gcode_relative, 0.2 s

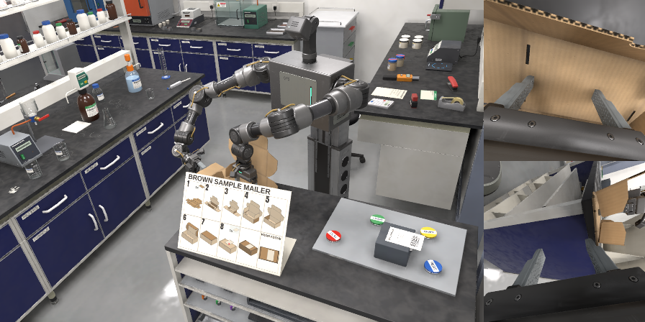R 496 -302 853, -2 94 -35, -2 35 94, 70. L 481 -11 905, 0 0 -100, 2 -100 0, 99. Base. Camera 1415 1117 1995, -53 -65 -54, -73 68 -9

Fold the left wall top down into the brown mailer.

T1 G91 G1 X-0.7 Y1.3 Z12.3 A0.0 B0.0 C0.0 S69.7
T2 G91 G1 X0.0 Y0.0 Z0.0 A0.0 B0.0 C0.0 S99.2
